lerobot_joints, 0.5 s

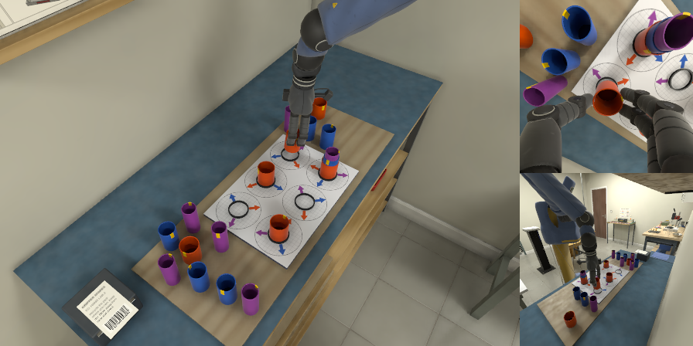R joints 7 125 -54 102 -36 24 14, 372 -913 114, 7 -1 -100, 14 99 0, 42, tips 0 -32 176, 15 32 178, -15 32 178. Torso joints 705. Camera 583 -109 887, -8 -65 -76, -99 13 0
{"j1.pos": 7.2, "j2.pos": 124.7, "j3.pos": -53.6, "j4.pos": 102.2, "j5.pos": -36.2, "j6.pos": 24.0, "j7.pos": 14.4, "grip.pos": 27, "thumb_x.pos": 0.0, "thumb_y.pos": -32.1, "thumb_z.pos": 176.1, "index_x.pos": 15.2, "index_y.pos": 32.2, "index_z.pos": 178.1, "middle_x.pos": -15.2, "middle_y.pos": 32.0, "middle_z.pos": 177.6, "t1.pos": 705.0}

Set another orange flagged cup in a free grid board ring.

{"j1.pos": 8.4, "j2.pos": 123.4, "j3.pos": -55.4, "j4.pos": 102.5, "j5.pos": -33.6, "j6.pos": 21.9, "j7.pos": 12.7, "grip.pos": 18, "thumb_x.pos": 0.0, "thumb_y.pos": -23.9, "thumb_z.pos": 173.7, "index_x.pos": 15.2, "index_y.pos": 25.6, "index_z.pos": 176.4, "middle_x.pos": -15.2, "middle_y.pos": 26.7, "middle_z.pos": 176.1, "t1.pos": 705.0}
